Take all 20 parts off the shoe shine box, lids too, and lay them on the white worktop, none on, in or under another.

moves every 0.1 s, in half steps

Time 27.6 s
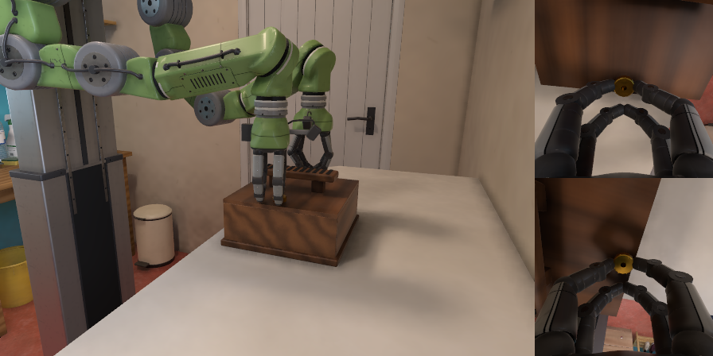C516 R500556418499600501489501401019t519482646i518517646m482504646r482493646e424499433 L526556471501600500405501530018t518517646i518483647m482495646r482506646e464522509

Rt500499500i500501500m500501500r500499500 Li500499500m500499500r500501500
Rt500499500i500501500m500501500r500499500 L496498502t500501500i500499500m500499500r500501500
Rt500499499i500502499m500501499r500499499 Lt500501499i500499499m500499499r500501499
Rt500498499i500503499m500502499r500498499 Lt500503499i500498499m500498499r500502499
Rt500491500i500509500m500514500r500486500 Lt500509500i500492499m500486500r500514500
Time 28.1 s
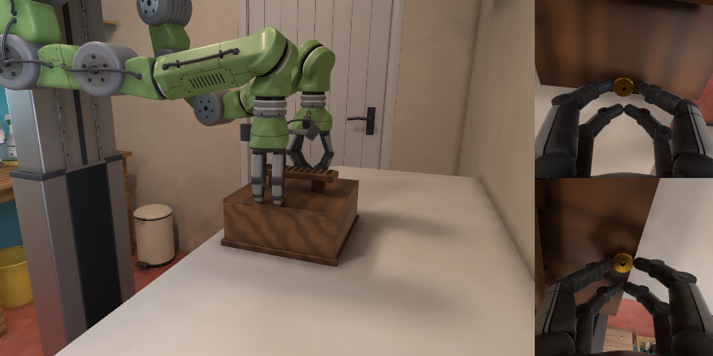C516 R499556418499600501489501401026t519479646i518521646m482507645r482490645e424499433 L526556471501600500405501530026t518521645i518479646m482492646r482509645e464522509

Rt500487501i500510501m500521501r500482501 Lt500511501i500490500m500480501r500519501
Rt500492501i500507501 Lt500507501i500493500
Rt500499500i500502500m500511500 Lt500502501i500498500
Rt499503500 Lt500499500i500501500m500496500r500504500
Rm500502500
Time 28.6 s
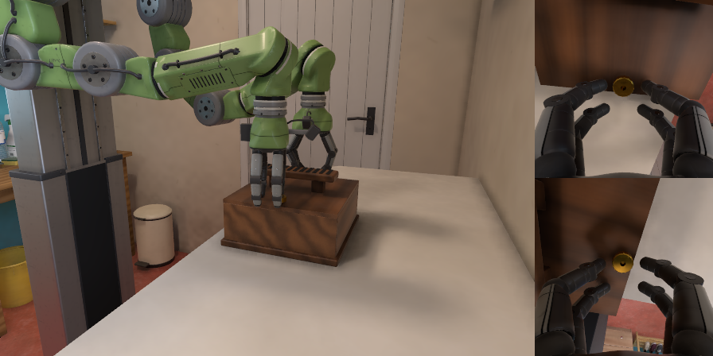C516 R499556418499600501489501401041t518471647i518528646m482527646r482473647e424499433 L526556471501600500405501530041t518529646i518472646m482473647r482527647e464522509

Rt500502500r500499500 Lt500499500
hold
R499496503499514498500 L500498500500514500500
R502494506499536498500 L504496498500534500500
R504494509500560500500 L507496497500556500500
R506496510500580500500 L508498494500578500500
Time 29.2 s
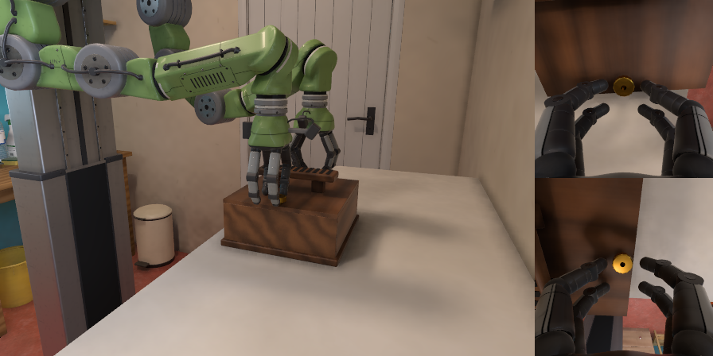C516 R500555419500600501471501404040t519472647i518528646m482528646r482472647e425500433 L526556471501600500411501546040t518528646i518472646m482472647r482528647e465521508

R507500512500590500500 L507498491500588500500
R507500512500592500500 L506498489499590498500
R506498510500594500500 L504498490499592498500
R507498508500594500500 L502498488500592500500
R509498507499594498500 L499498487500592500500
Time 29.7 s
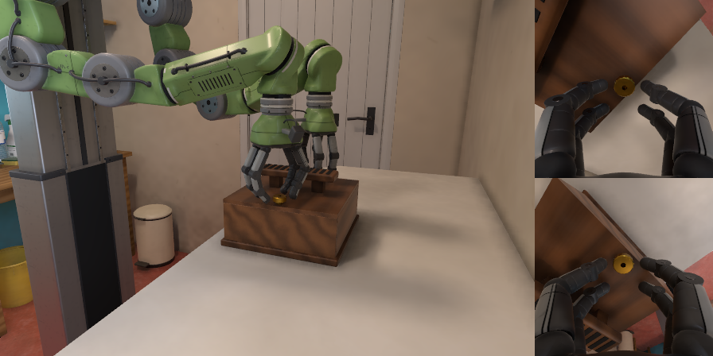C516 R503555422500600500406500465040t519472647i518528646m482528646r482472647e427504434 L528556468500600499481501598040t518528646i518472646m482472647r482528647e466517507

R512498502499592498500 L497498486499592498500
R513500499500594500500 L495498487499592498500
R514500497500594500500 L493498488500592500500
R511500495500592500500 L492498490500592500500
R508498494500592500500 L489498494500592500500
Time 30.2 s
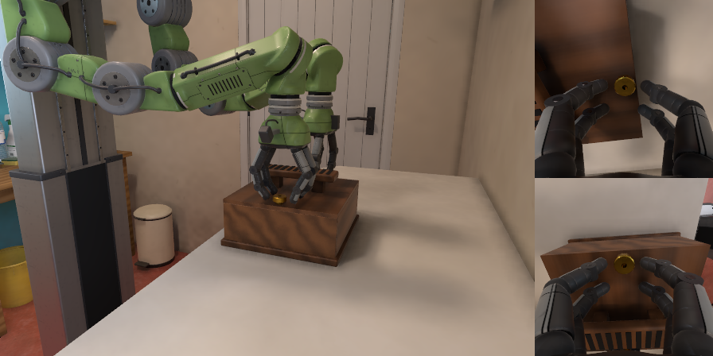C516 R507555422500600500413501549040t519472647i518528646m482528646r482472647e432507433 L528556465500600499562501579040t518528646i518472646m482472647r482528647e466514506

R508498493500594500500 L487498495500590500500
R507498491499594498500 L485498495499590498500
R504498488499594498500 L485496495499592498500
R501498487500594500500 L484498498500592500500
R499498487500594500500 L485498500500592500500
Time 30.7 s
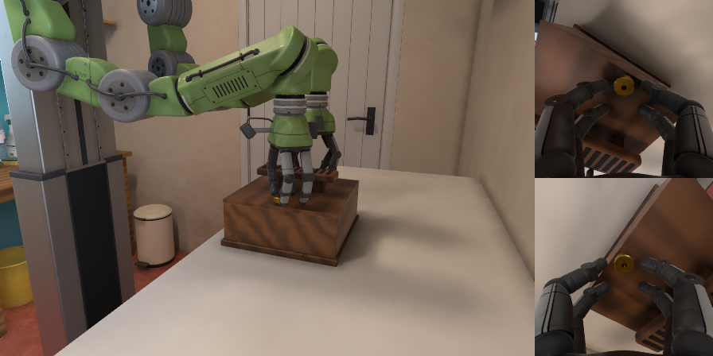C516 R509555419500600499481501598040t519472647i518528646m482528646r482472647e435511432 L525556464500600499600501506040t518528646i518472646m482472647r482528647e463512506

R497500486500592500500 L484500502500592500500
R495500487500592500500e501506493 L484500504499592498500
R493500488500594500500 L486498508499592498500
R491500489499594498500 L487498510500592500500
R489500489500594500500 L487500512500592500500
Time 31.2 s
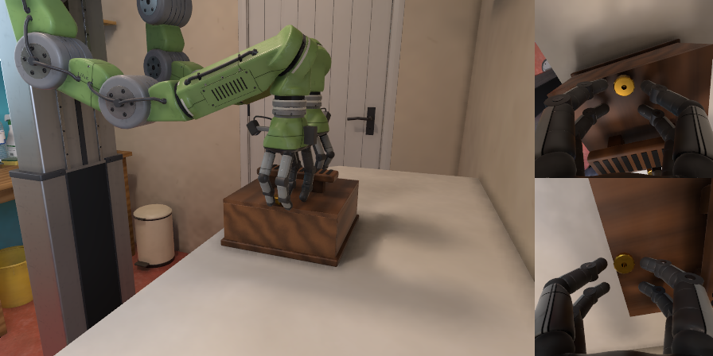C516 R508555415500600499563501578040t519472647i518528646m482528646r482472647e435514430 L522556465499600499570500428040t518528646i518472646m482472647r482528647e460509508

R488498492500592500500 L492498512499592498500
R487496495500592500500 L493498514500592500500
R484498498500592500500 L495500515502592499500
R482498499500594500500 L497500514500592500500
R483498501500594500500 L501500513499590498500
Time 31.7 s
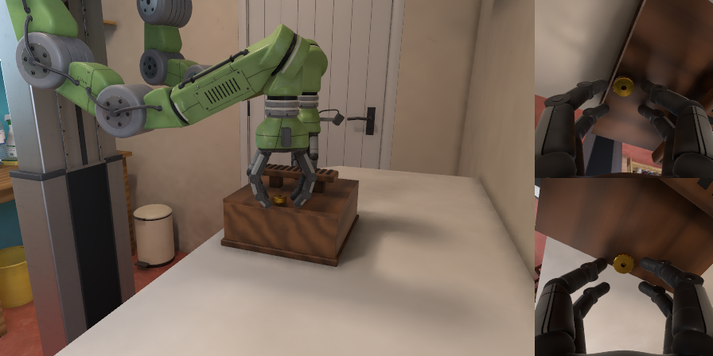C516 R505555413499600500600501503040t519472647i518528646m482528646r482472647e433518430 L521556467500600500492500400040t518528646i518472646m482472647r482528647e458505511

R484498502500592500500 L502500514499590498500
R485498506500584500500 L503498514500584500500
R488498507500574500500 L503498512500574500500
R492498506500560500500 L504498509500560500500
R494498502500544500500 L502498506500544500500
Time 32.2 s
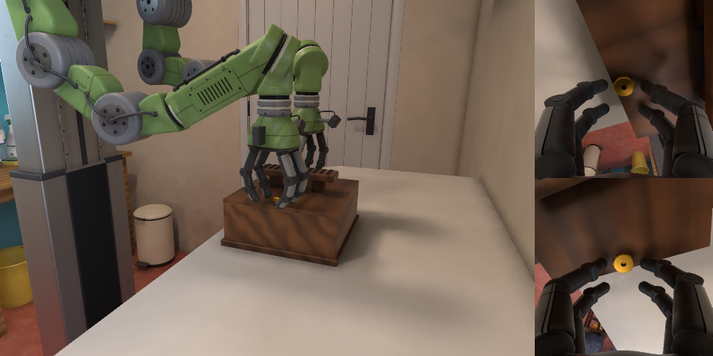C516 R502555414500600500579500439040t519472647i518528646m482528646r482472647e431521430 L522556470500600500431500427040t518528646i518472646m482472647r482528647e457502512

R496500502500526500500 L502498504499526498500
R496500502500510500500
L498498501
hold
Lm500501500r500499500
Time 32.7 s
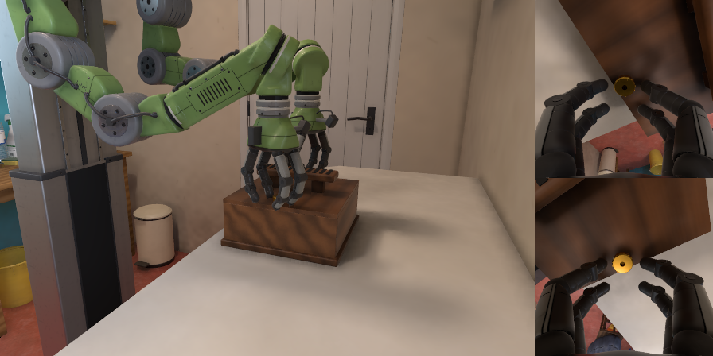C516 R501555414500600500568501427040t519472647i518528646m482528646r482472647e431521430 L523556470500600500421500439040t518528646i518472646m482472647r482528647e457502512

Rt500505500i500496500m500495500r500505500 Lt500496500i500504500m500505500r500495500
hold
Rt500505500i500496500m500495500r500505500 Lt500496500i500504500m500505500r500495500
Rt500505500i500496500m500495500r500505500 Lt500496500i500504500m500505500r500495500
Rt500505500i500496500m500495500r500505500 Lt500496500i500504500m500505500r500495500
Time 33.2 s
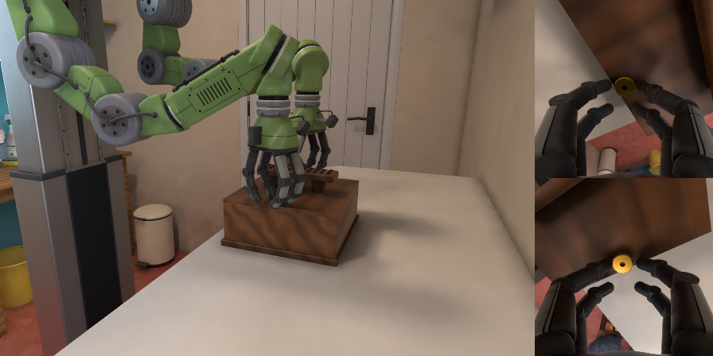C516 R501555414500600500568501427028t519479647i518523646m482521646r482479647e431521430 L523556470500600500421500439028t518522646i518477646m482479647r482521647e457502512

Rt500505500i500496500m500495500r500505500 Lt500496500i500504500m500505500r500495500
Rt500499500i500496500m500495500r500505500 Lt500496500i500504500m500505500r500495500
R498498501i500496500m500495500r500505500 Lt500501500i500504500m500505500r500495500
Ri500496500m500495500r500505500 Lt500501500i500504500m500505500r500495500
Ri500501500m500495500r500505500 Li500499500m500505500r500495500
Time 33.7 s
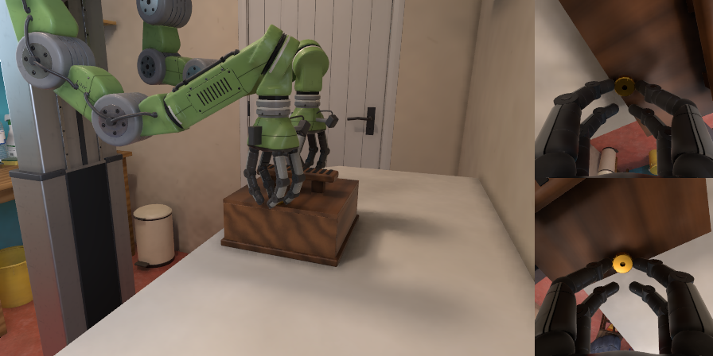C516 R501555414500600500568501427024t519479647i518518646m482514647r482486647e431521430 L523556470500600500421500439023t518521647i518481647m482487647r482514647e457502512

Ri500501500m500495500r500505500 Li500499500m500505500r500495500
Rm500495500r500505500 Lm500505500r500495500
Rm500495500r500505500 Lm500506500r500495500
Rm500495500r500505500 Lm500506500r500495500
Rt500502499i500499499m500499499r500502499 Lt500495499i500507498m500506497r500494497
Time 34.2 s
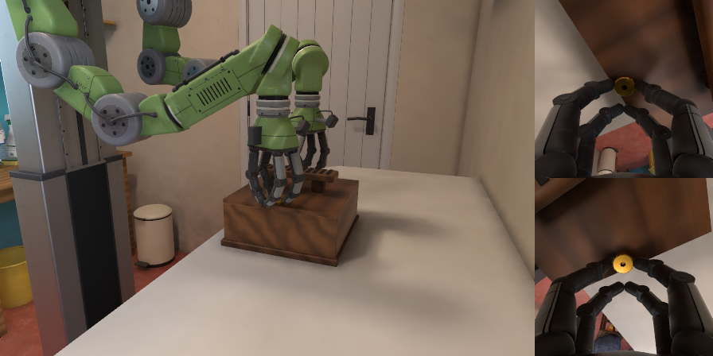C516 R501555414500600500568501427025t519479647i518520646m482507647r482493647e431521430 L523556470500600500421500439024t518521647i518480647m482494647r482507647e457502512

Rt500511496i500485495m500487493r500513493 Lt500486495i500520492m500517490r500482490
Rt500519493i500474489m500476486r500524486 Lt500479491i500530485m500527482r500472482
Rt500523490i500469484m500471481r500529481 Lt500478490i500532484m500529481r500471481
Ri500470485m500472482r500528482
Li500530485r500472482
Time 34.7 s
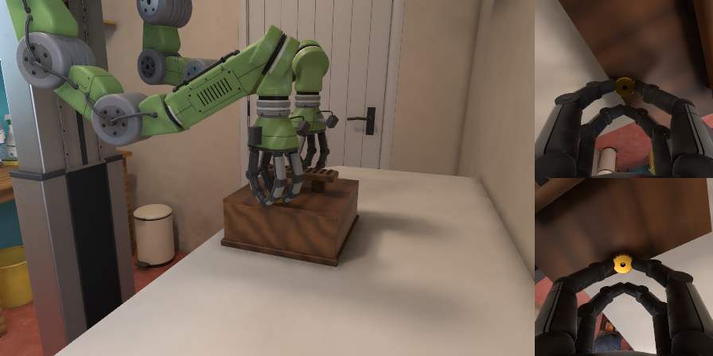C516 R501555414499600500568501427018t519482646i518516645m482505645r482495645e431521430 L523556470500600500421500439018t518518646i518484646m482495645r482505645e457502512

R500498500500490500500 L496498500500490500500
R499498498500476500500 L495498498500476500500
R501496497500458500500 L493498494500458500500
R505496496500442500500 L491498493500442500500
R505496496500434500500 L492498490500434500500
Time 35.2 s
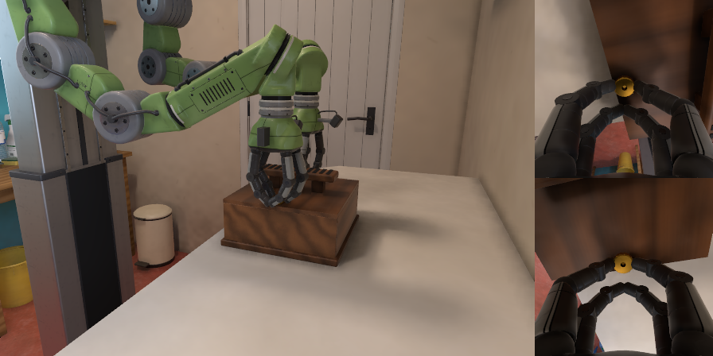C516 R503555413499600500589501455018t519483646i518517646m482505645r482495645e432520430 L522556469500600500447500415018t518518646i518483646m482495645r482505645e457503512

R505498496500432500500 L492498490500432500500
R506498498500432500500 L494498490500432500500
R506496500500430500500 L494498490500430500500
R506498500500430500500 L494498490500432500500
R507496501500430500500 L495496489500432500500
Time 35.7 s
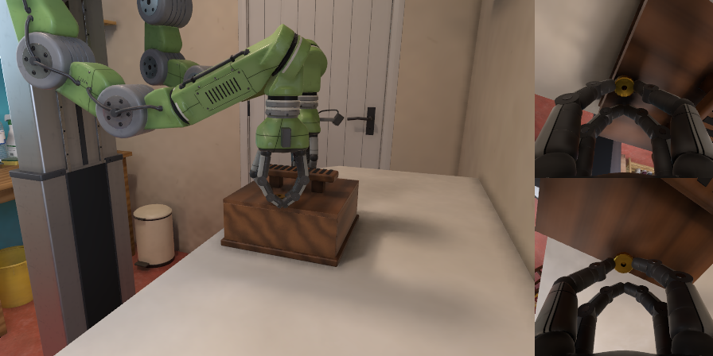C516 R505555413499600500599501511018t519483646i518517646m482505645r482495645e433517430 L521556467500600500501500400018t518518646i518483646m482495645r482505645e457506510

R508496503500432500500 L498496490500432500500
R506496504500432500500 L498496490500432500500
R507496506502432499500 L501496491500432500500
R505496507502432499500 L501496491500432500500
R503496507500430500500 L503496492500432500500
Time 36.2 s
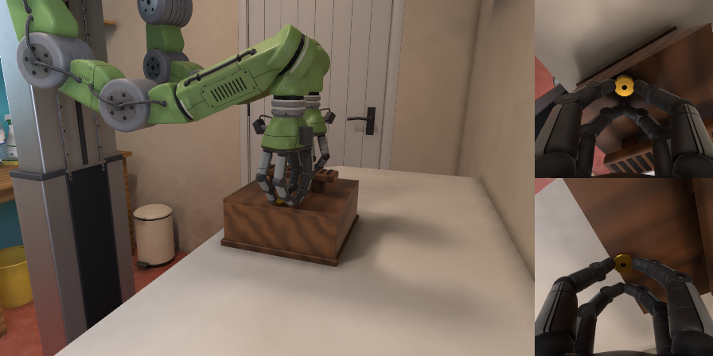C516 R508555415499600500569501572018t519483646i518517646m482505645r482495645e435514430 L522556465499600500565500424018t519518646i518483646m482495645r482505645e459509508

R503496507499432498500 L503498492500432500500
R501496508500432500500 L505498491500430500500
R502498510500430500500 L506498493500430500500
R500498511500430500500 L507498495499432498500
R498496512500432500500 L507496497500432500500
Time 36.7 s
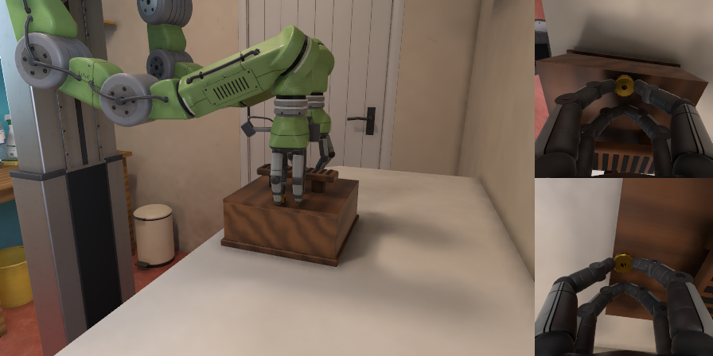C516 R509555417500600499512501599018t519483646i518517646m482505645r482495645e435512431 L524556464500600499598500478018t519518646i518483646m482495645r482505645e462511507

R497498510500432500500 L510496498500432500500
R496498510500432500500 L511496500500432500500
R493496509500432500500t500520491i500469484 L509494501500432500500
R492498507500432500500 L510496503500432500500
R492496507500430500500 L509496505499430498500
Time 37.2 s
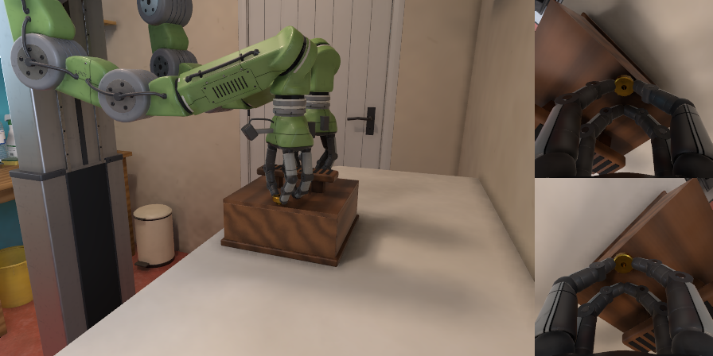C516 R509555420501600499451501587018t519483646i518517646m482505645r482495645e434510432 L527556464499600499592501540018t519517646i518483646m482495645r482505645e465513506

R490496506500432500500 L507496506499432498500
R489496505500432500500 L507498506500432500500
R487496505498432501500 L506496508501432502500
R487496505498432501500 L504494509500432500500
R486496503500432500500 L504494509502432499500
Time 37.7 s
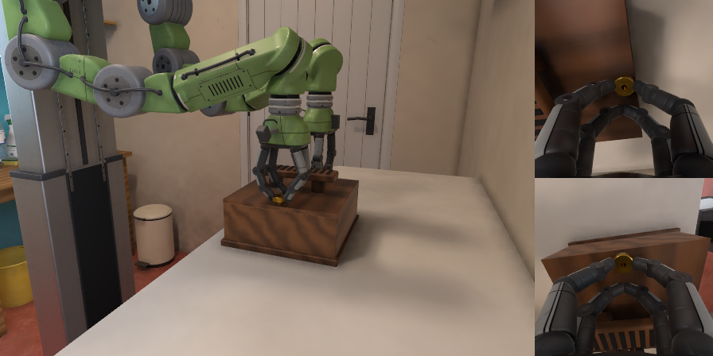C516 R506555422501600500409501541018t519483646i518517646m482505645r482495645e431508433 L528556466500600498550501587018t519517646i518483646m482495645r482505645e466515506

R486496502500430500500 L502496510502432499500
R486496502500430500500 L500496511500430500500
R487496499500432500500 L500496511500430500500
R488496496500432500500 L497496510500432500500
R487496495498432501500 L496496510500432500500
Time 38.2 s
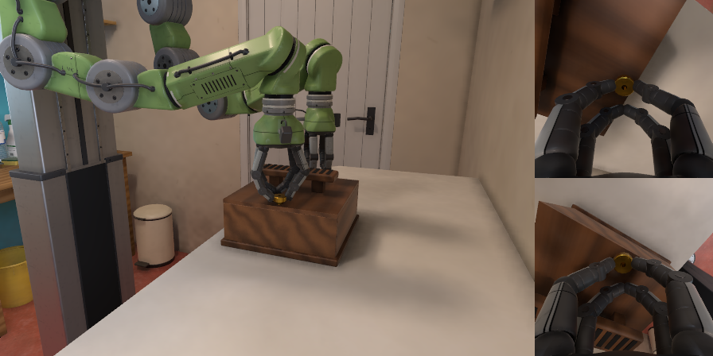C516 R503555423500600501402501478018t519483646i518517646m482505645r482495645e428506434 L528556468501600499488501599018t518517646i518483646m482495645r482505645e466518507

R489496494498432501500 L495496509501432502500
R489496494500432500500e499494498 L493496509501432502500e500496504
R488494492499432498500 L491496510500432500500
R488496492499432498500 L490496508500432500500
R490496491500432500500 L489496509498432501500
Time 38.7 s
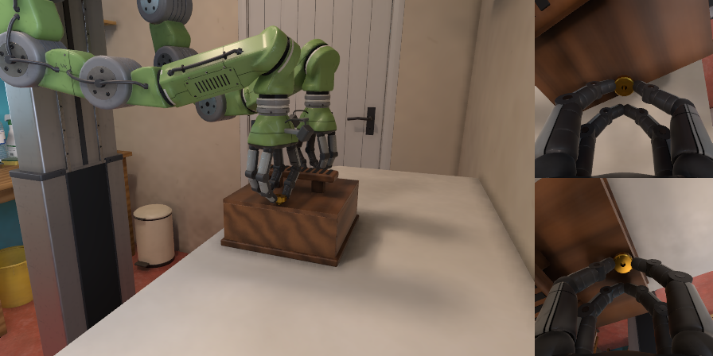C516 R501555421500600501434501425018t519482646i518517646m482505645r482495645e425505434 L527556470501600500432501573018t518517646i518483646m482495645r482505645e465519508

R492496490500432500500 L488496507498432501500
R494496490499432498500 L488496507501432502500
R494496490499432498500 L487494505501432502500
R495494489500432500500 L486496503500432500500i500532484
R498496490500436500500 L488496503500438500500
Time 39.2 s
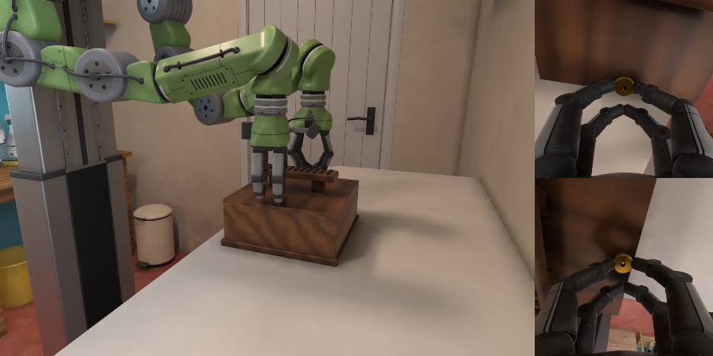C516 R500555418500600501486501401018t519482646i518516646m482505645r482495645e424502433 L526556471501600500403501524018t518517646i518483646m482495645r482505645e464521509

R499496492499446498500 L490496502498446501500
R500496494499456498500 L489496500498456501500
R498498494500468500500 L491496499500468500500
R498496496500480500500 L494496500500482500500
hold
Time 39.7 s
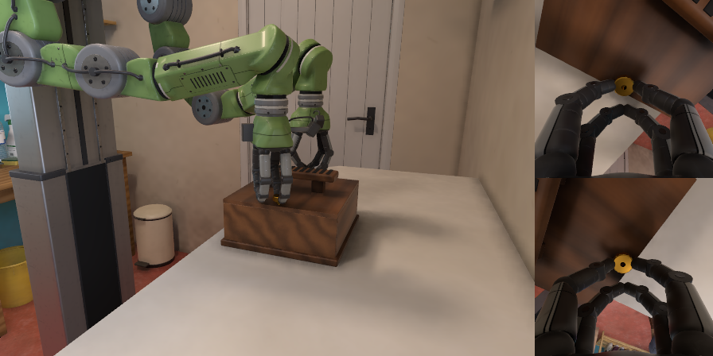C516 R500555417499600501523501403018t519482646i518516646m482505645r482495645e425500432 L524556471501600500401501487018t518517646i518483646m482495645r482505645e462521509

L496496502500498500500
hold
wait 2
L496494502
R498494501
hold
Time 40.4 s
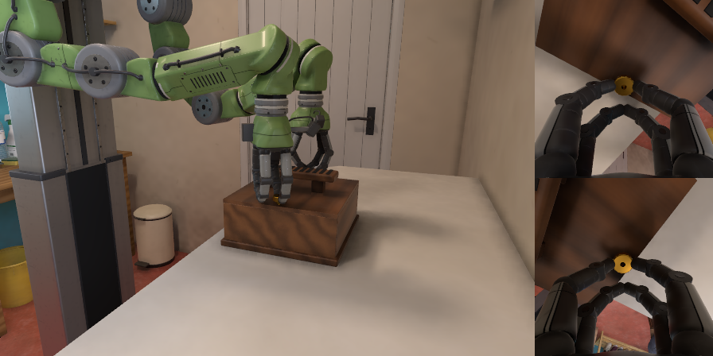C516 R500555417499600501523501403018t519482646i518516646m482505645r482495645e425500432 L524556471500600500401501487018t519517646i518483646m482495645r482505645e462521509

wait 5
L496498502
hold
L496496502
hold
L496498502
hold
hold
hold
Rt499519492i501472486m500475485r500525485 Lt500482492i500529485m500526484r500474484
Rt500509497i500487495m500488494r500512494 Lt500492497i500514495m500512494r500488494
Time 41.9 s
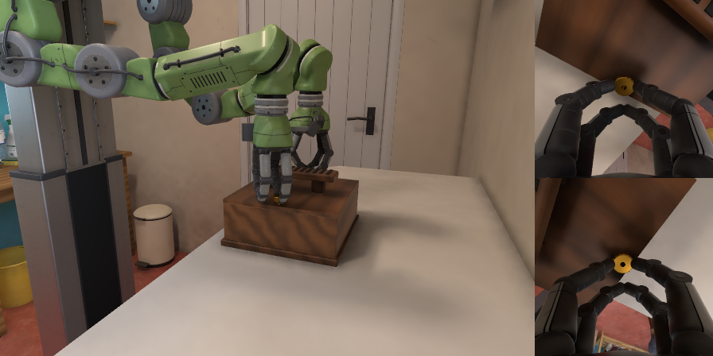C516 R500555417499600501523501403018t518482646i518516646m482505645r482495645e425500432 L524556471501600500401501487018t519517646i518483646m482495645r482505645e462521509

Rt501500500i500500501m500500501r500500501 Lt500501500i500500501m500500501r500500501
Rt501499500i500501500m500501500r500499500 Li500499500m500499500r500501500
Rt500499499i500501499m500501499r500499499 Lt500501500i500499500m500499500r500501500
Rt500499499i500502499m500501499r500499499 Lt500502500i500499499m500499499r500501499
Rt500497500i500503500m500503500r500497500 Lt500504500i500497499m500497499r500503499
Rt500491500i500510500m500516501r500485501 Lt500510500i500491499m500485500r500515500
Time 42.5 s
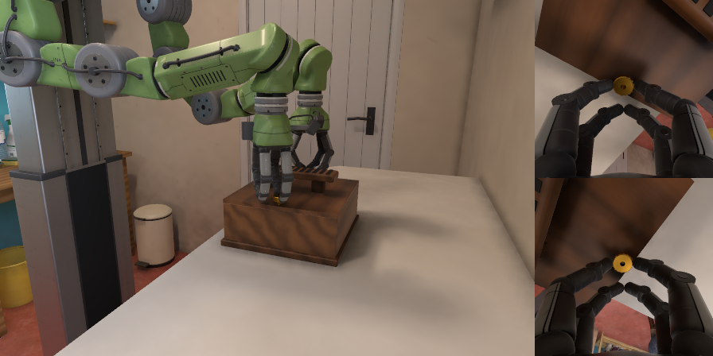C516 R500554416500600501522501403025t519479646i518520646m482508645r482492645e425499432 L524556471501600500401501487026t519521646i518479646m482492645r482508645e462521509

Rt499491500m500519501r500481501 Lt500510501i500490500m500481501r500519501
Rt499495500i500506500 Lt500506500i500494500m500484501
Rt499500500r500491500 Lt500500501i500499500
Rr500496500 Lt500498500m500496500
Rt500501500m500502500 Lr500502500
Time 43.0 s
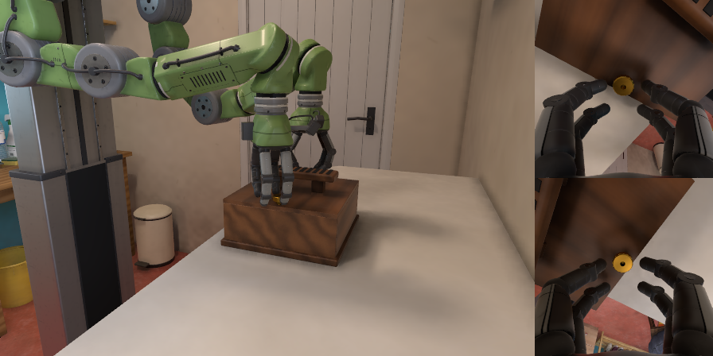C516 R500554417500600501522501403040t518472646i518528646m482527646r482472646e425499432 L524556471501600500401501487040t519528647i518471646m482473646r482527646e462521509

hold
hold
R496498502500516500500 L500496500500516500500
R495498504500538500500 L504494498500540500500e504484498
R497500510500564500500 L508494499500564500500e504470500
R499500513499586498500 L512496497500584500500
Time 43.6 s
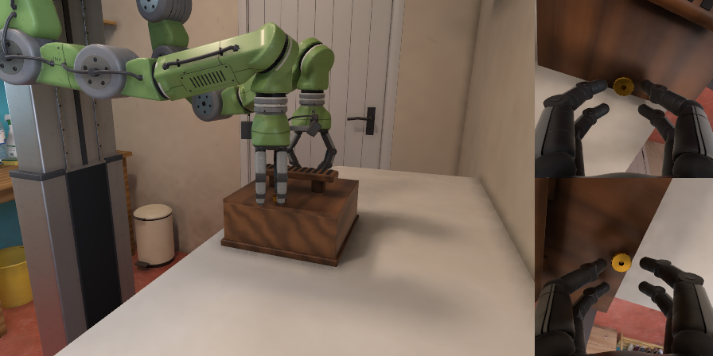C516 R500554417500600501496501400040t518472646i518528646m482528646r482472646e425500433 L525555471500600500401500514040t519528646i518471646m482472646r482528646e463518509

R500500515499598498500 L512500497500596500500
R504498516500600500500 L510498494499600498500
R508498514500600500500 L509498490497600499500e507478495
R510498513500598500500 L508498488500598500500
R513498510500600500500 L506500489500600500500
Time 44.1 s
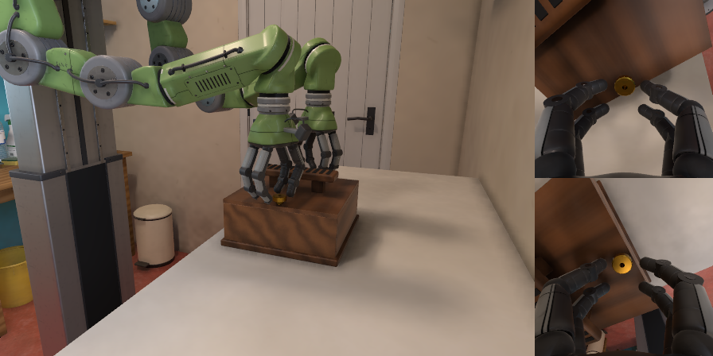C516 R502554421500600500419501442040t518472646i518528646m482528646r482472646e426505434 L528555469500600499450500587040t519528646i518471646m482472646r482528646e465512508

R513498505500600500500 L504500488499600498500
R512498502500600500500 L499500487499600498500
R512498502499600498500 L495500487499600498500
R511498500499600498500 L492500486500598500500
R512500497500598500500 L490498487500598500500
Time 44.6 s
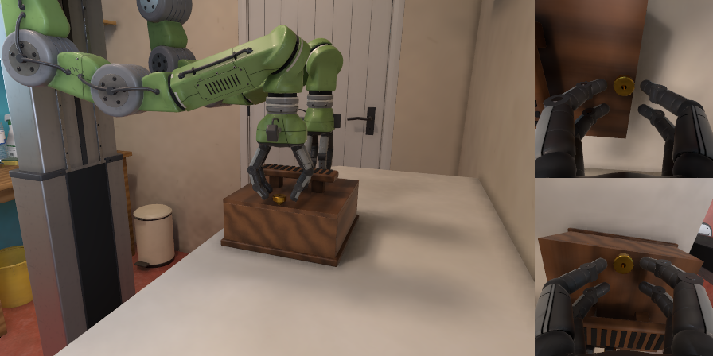C516 R506554422501600499405501530040t518472646i518528646m482528646r482472646e431508433 L528556466500600499539501592040t519528646i518471646m482472646r482528646e465509507

R512500493500598500500 L489496489499600498500
R511500489500600500500 L488498492499600498500
R508498488500600500500 L486498493500600500500
R504498488499600498500 L484496493500600500500
R501498487499600498500 L481496497499598498500e490480502
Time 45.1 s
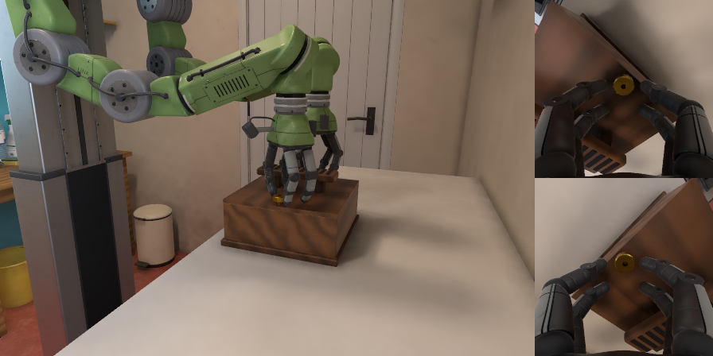C516 R509555419500600499466501594040t518472646i518528646m482528646r482472646e435511432 L526555464499600499597501524040t519528646i518471646m482472646r482528646e463506507

R500500485500600500500 L480498499499598498500
R498500486500598500500 L480500504500600500500
R495500487500598500500 L483500507500600500500
R490500487500600500500 L486498508500600500500
R488498487499600498500 L487498510499600498500
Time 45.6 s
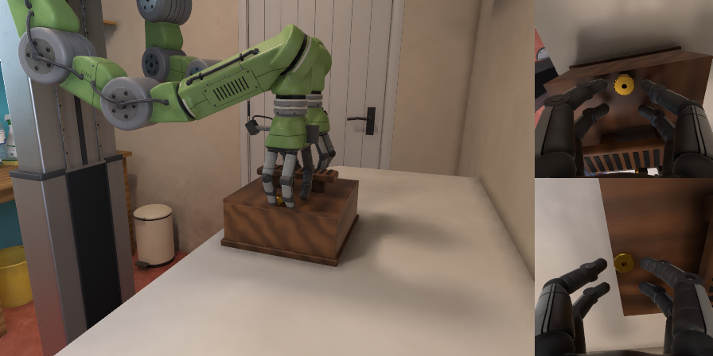C516 R509555415499600499555501584040t518472646i518528646m482528646r482472646e436514430 L523555464499600499578500437040t519528646i518471646m482472646r482528646e459502508

R485498491499600498500 L488500513499600498500
R484498492500600500500 L490500517502600499500
R482500494500600500500 L493500516502598499500
R484500498500598500500e491502499 L498500516500598500500
R483500501500598500500 L501500517500600500500
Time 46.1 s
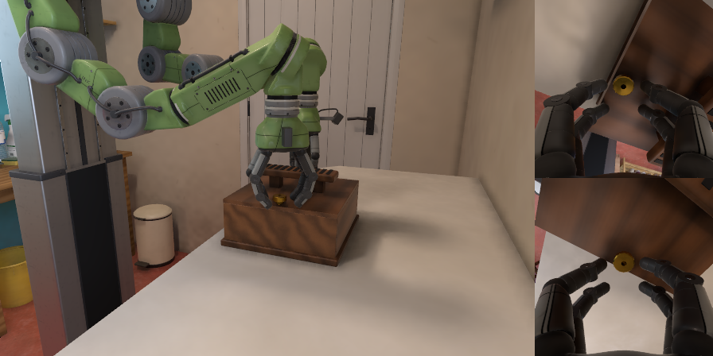C516 R505555413499600499600501507040t518472646i518528646m482528646r482472646e433517430 L521556467500600500497500400040t519528646i518471646m482472646r482528646e457499511

R482500503500598500500e488496503 L504498516499600498500
R485500506500590500500 L503498514500590500500e503500503
R488498507500578500500e494502502 L505498511500578500500
R492498506500562500500 L505498507500562500500
R493496505500546500500 L502498506500544500500
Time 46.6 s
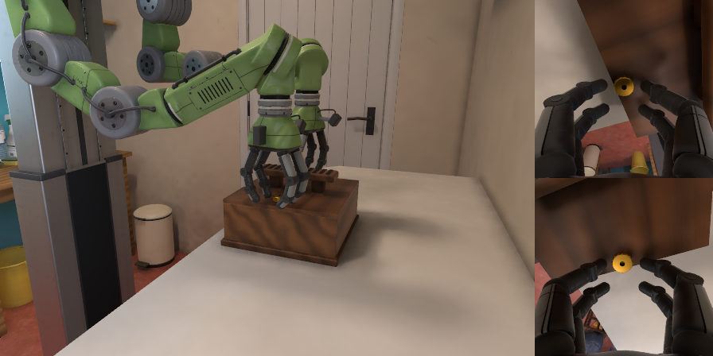C516 R502555414499600500576501435040t518472646i518528646m482528646r482472646e430518430 L523555470500600500428500430040t519528646i518471646m482472646r482528646e457496512

R493500505500526500500 L498502505500526500500
R496498502
R498498501500502500500
R498498501
hold
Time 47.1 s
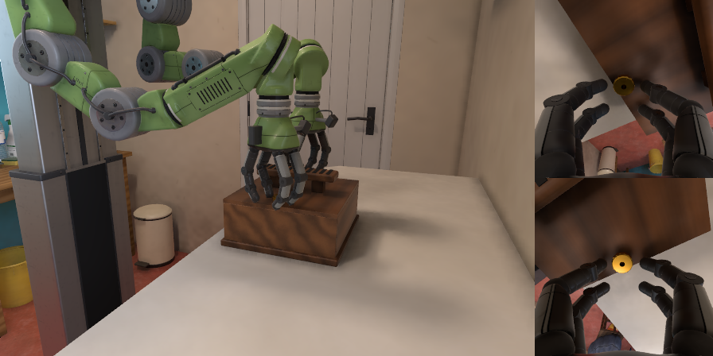C516 R501555414499600500568501427040t518472646i518528646m482528646r482472646e430519431 L522556470500600500421500439040t519528646i518471646m482472646r482528646e457496512

Rm500499500r500501500 Lt500499500m500501500r500499500
Rt500504500i500496500m500496500r500504500 Lt500495500i500504500m500505500r500495500
hold
Rt500504500i500496500m500496500r500504500 Lt500495500i500504500m500505500r500495500
Rt500504500i500496500m500496500r500504500 Lt500495500i500504500m500505500r500495500
Rt500504500i500496500m500496500r500504500 Lt500495500i500504500m500505500r500495500
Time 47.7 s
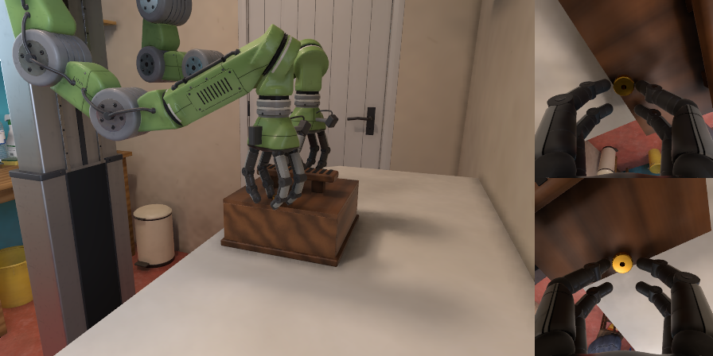C516 R501555414499600500568501427030t518477646i518523646m482523646r482477646e430519431 L522556470500600500421500439029t519521646i518476646m482478646r482522646e457496512

Rt500504500i500496500m500496500r500504500 Lt500495500i500504500m500505500r500495500
Rt500504500i500496500m500496500r500504500 Lt500495500i500504500m500505500r500495500
Rt500499500i500496500m500496500r500504500 Lt500501500i500504500m500505500r500495500
Ri500496500m500496500r500504500 Li500501500m500505500r500495500
Ri500499500m500496500r500504500 Li500499500m500505500r500495500
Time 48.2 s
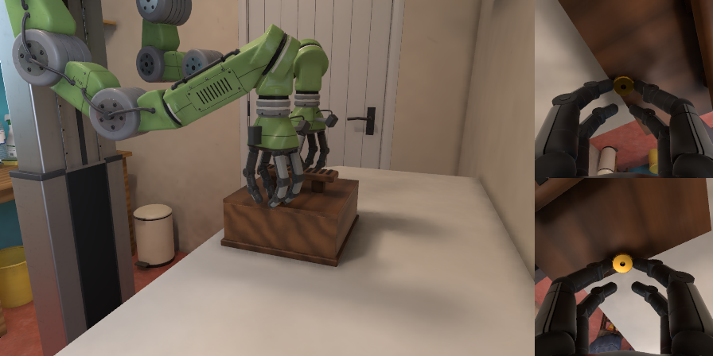C516 R501555414499600500568501427023t518479646i518518646m482517646r482483646e430519431 L522556470500600500421500439023t519519647i518480647m482486646r482515646e457496512

Ri500501500m500496500r500504500 Lm500505500r500495500
Rm500496500r500504500 Lm500505500r500495500
Rm500496500r500504500 Lm500505500r500495500
Rm500496500r500504500 Lm500505500r500495500
Rm500496500r500504500 Lm500504500r500495500
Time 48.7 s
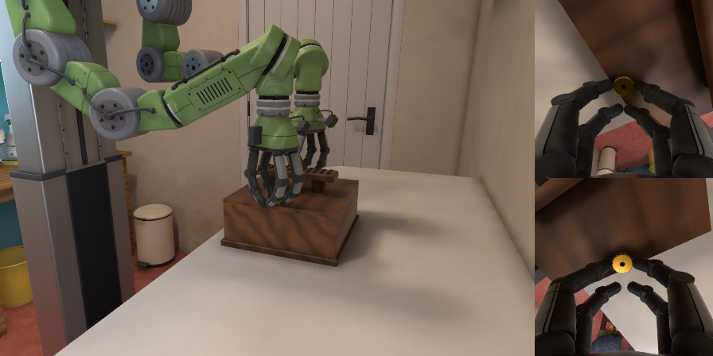C516 R501555414499600500568501427025t518478646i518519646m482511646r482489646e430519431 L522556470500600500421500439024t519519647i518479647m482493647r482508647e457496512

Rm500496500r500504500 Lt500492498i500510497m500509496r500491496
Rm500496500r500505500 Lt500499500i500501500m500502500r500498500
Rm500495500r500505500 Lt500499500i500501500m500504499r500497499
R499498498500488500500t500502500i500497499m500497499r500503499 L497498499500488500500t500490496i500514495m500516492r500484492
R501498497500470500500t500511496i500484494m500485492r500514492 L495498498500472500500t500481492i500526489m500527484r500473484
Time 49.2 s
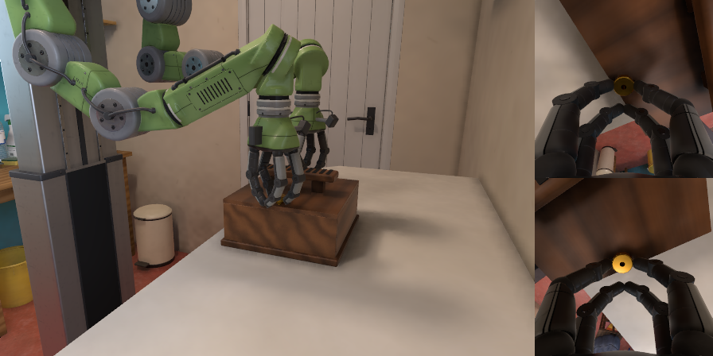C516 R501555414499600500569501427024t518478646i518519646m482507647r482493647e430518430 L522556470500600500421500438022t519518647i518480646m482494647r482507647e457496512

R503498497500450500500t500502501i500498501m500497500r500503500 L494498496500452500500t500478489i500531485m500532479r500468479
R505498496500436500500t500504499i500495499m500493497r500507497 L491498493500434500500
R507498495500428500500t500512496i500483493m500481490r500519490 L490498491500426500500t500478489
R507498497500424500500t500520491i500471485m500471481r500530481 L492498490500426500500
R508496499500424500500t500520490i500470484m500470480r500531480 L494498490500424500500t500479490
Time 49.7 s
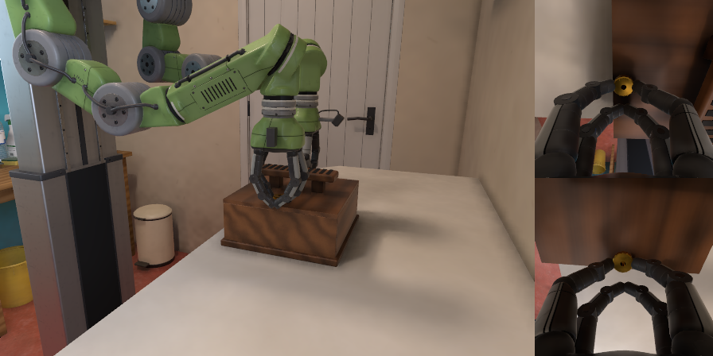C516 R504555413499600500598501479018t518482646i518516646m482505646r482495646e432516430 L521556468500600500470500405017t518516646i518482646m482495646r482505646e456499511

R509496501500424500500t500521491i500469484m500469481r500531480 L494498490500424500500
R509494501500424500500t500520491 L494498492500426500500
R508494503500424500500 L496498491500426500500
R509494505501426497500 L498498490500424500500
R507496506501426497500 L500498489500424500500
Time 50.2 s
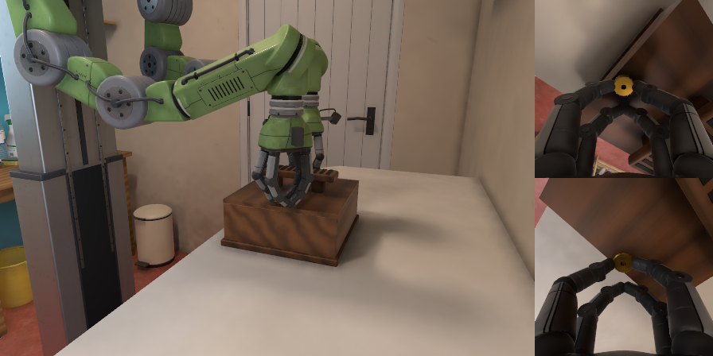C516 R507555413499600499588501547018t518483646i518516646m482505646r482495646e434513430 L522556466500600500538500407017t518516646i518483646m482495646r482505646e458503510

R506496508500424500500 L500498489500424500500
R504496509500424500500e508478503 L501498491500424500500
R502496510500424500500 L503498492500424500500
R500496511500424500500 L503498492500424500500
R499496509500424500500 L504498494500424500500
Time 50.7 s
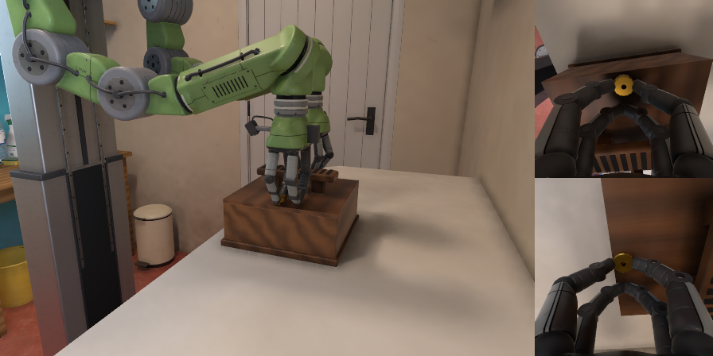C516 R509555416500600499537501593018t518483645i518517646m482505646r482495646e434509431 L523556464500600500589500454017t518516646i518483646m482495646r482505646e460505508

R497496510500426500500 L505498496498424501500
R497496510500426500500 L506498498498424501500
R495496509500424500500 L504498498500424500500
R493496509500424500500 L504498500500424500500
R491496510500426500500 L505498502500426500500
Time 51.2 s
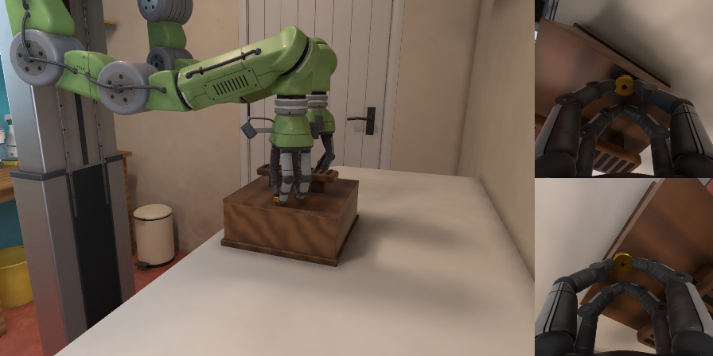C516 R509555420500600499469501595018t518483645i518517646m482505646r482495646e434507432 L526556464500600499598500522017t518517646i518483646m482495646r482505646e463508507

R490496508500424500500 L505498502501424502500
R487496505500424500500 L506498504501424502500
R486494503500424500500i500468483m500469480 L505498507500424500500
R486494503498424501500 L503496507500424500500
R486494502497426499500 L503496507500424500500
